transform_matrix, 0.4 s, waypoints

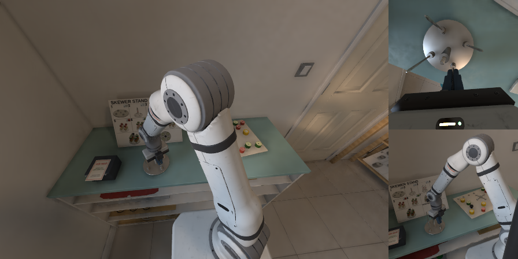R 400 291 74, 0 0 -100, 52 -85 0, 3. Base. Camera 6 143 671, 72 -6 -69, -9 -100 0
matrix: 0.851 0.525 0.001 0.400 0.525 -0.851 0.001 0.291 0.001 0.000 -1.000 0.074; gripper: 0.003
base: 0.000 0.000 0.000

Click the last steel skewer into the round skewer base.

matrix: 0.855 0.519 -0.002 0.400 0.519 -0.855 0.003 0.291 0.000 -0.004 -1.000 0.074; gripper: 0.018
